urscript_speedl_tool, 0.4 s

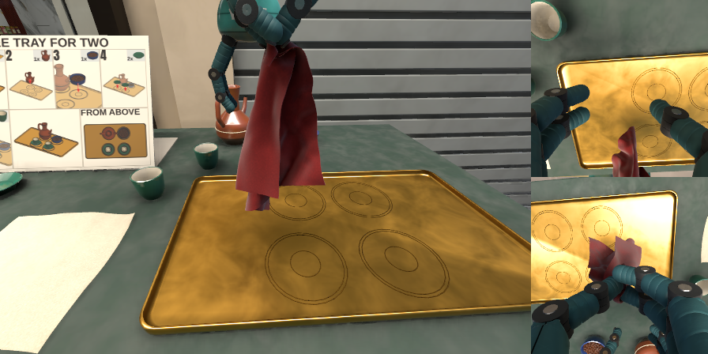R 7 -9 210, 0 100 -1, -100 0 -3, 0, tips 0 -5 143, 12 2 143, -12 7 146. L -22 88 378, 0 100 0, 100 0 -6, 55, tips 0 37 145, 12 -35 147, -12 -36 147. Base. Head 14 32. Camera 257, 0 53 85, 100 0 0

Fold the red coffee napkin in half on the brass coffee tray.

speedl(in_tool([-0.002, -0.005, -0.033, 0.00, 0.00, -0.05]), a=5) # right
rq_move(255) # right
set_thumb([0.000, 0.004, -0.001]) # right
set_index([0.000, 0.000, 0.000]) # right
set_middle([0.000, 0.000, 0.000]) # right
speedl(in_tool([0.000, -0.016, -0.004, 0.00, 0.01, -0.26]), a=5) # left
rq_move(135) # left
set_thumb([0.000, 0.000, 0.000]) # left
set_index([0.000, -0.001, 0.000]) # left
set_middle([0.000, 0.001, 0.000]) # left
set_base([0.000, 0.000, 0.000])
set_head([0.00, 0.00])
